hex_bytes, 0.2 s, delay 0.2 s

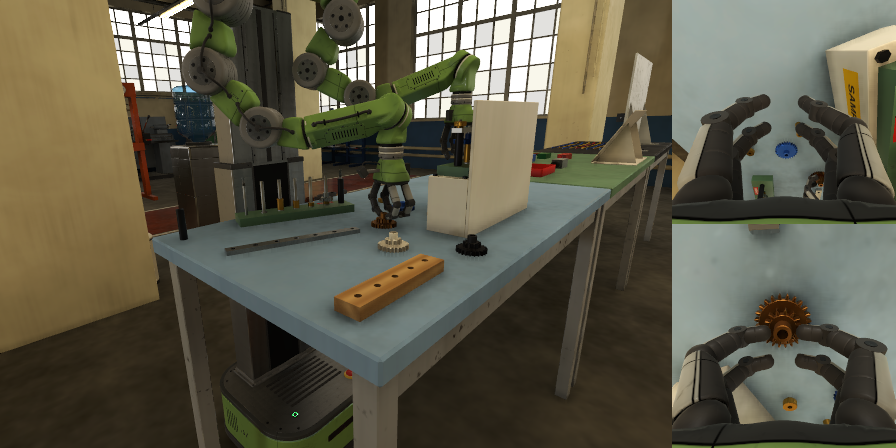R 130 240 899, 0 100 0, -42 0 91, 24, tips 18 -20 130, 18 20 130, -18 20 130, -18 -20 130. L 373 113 1150, 0 100 0, 39 0 -92, 30, tips 18 23 147, 18 -23 147, -18 -23 147, -18 23 147. Base. Camera 1118, -1 27 96, 100 3 0

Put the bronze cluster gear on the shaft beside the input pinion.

800800800800800800E0F8007E97FF8007EF7FF8007EE801800811801800800800800800800C36800800800800800800800800800800800800800800800
